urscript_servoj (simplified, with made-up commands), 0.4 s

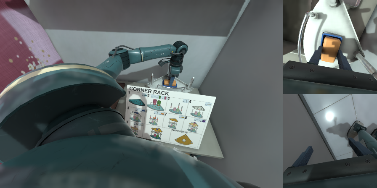R joints -14 24 -40 32 -130 9 -37, 32 -377 443, 1 -3 -100, -53 85 -3, 110. L joints 75 49 -73 78 -101 94 -20, 538 335 991, 0 1 -100, 73 69 0, 46. Torso joints 456. Base. Head 52 46. Camera 80 63 1385, 43 55 -72, 78 -62 0
right: servoj([-0.2511, 0.4219, -0.6913, 0.5558, -2.2735, 0.1556, -0.6383])
right: rq_move(0)
left: servoj([1.3153, 0.8573, -1.2680, 1.3534, -1.7610, 1.6428, -0.3494])
left: rq_move(149)
set_torso([0.456])
set_base([0.000, 0.000, 0.0000])
set_head([0.9014, 0.8009])

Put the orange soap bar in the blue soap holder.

right: servoj([-0.2516, 0.4221, -0.6902, 0.5569, -2.2752, 0.1562, -0.6374])
left: servoj([1.3147, 0.8581, -1.2673, 1.3542, -1.7610, 1.6414, -0.3492])
left: rq_move(117)
set_base([0.000, 0.000, -0.0001])
